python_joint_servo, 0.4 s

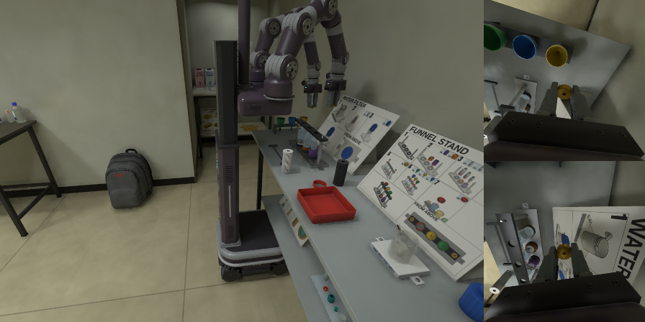R joints -29 26 25 91 1 37 109, 417 14 233, 0 1 -100, 98 18 0, 27. L joints 9 17 42 98 23 25 -116, 398 209 179, 2 -16 -99, 100 9 1, 27. Torso joints 830. Base. Camera -237 -1137 533, 13 88 -46, 99 -15 0
right.servo_j([-0.513, 0.446, 0.442, 1.596, 0.010, 0.649, 1.898])
right.gripper.move(0.027)
left.servo_j([0.164, 0.294, 0.740, 1.714, 0.402, 0.429, -2.018])
left.gripper.move(0.027)
torso.move(0.830)
base.move(0.000, 0.000, 0.000)

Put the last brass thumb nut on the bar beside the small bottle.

right.servo_j([-0.312, 0.329, 0.532, 1.771, -0.001, 0.509, 1.706])
right.gripper.move(0.019)
left.servo_j([-0.018, 0.208, 0.718, 1.799, 0.423, 0.429, -1.854])
left.gripper.move(0.017)
